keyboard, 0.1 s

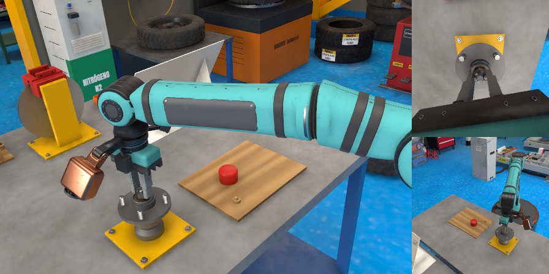R -184 551 704, 0 100 0, 82 0 -58, 26. Camera 689, -4 51 86, 100 7 0

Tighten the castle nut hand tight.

> e12 x26
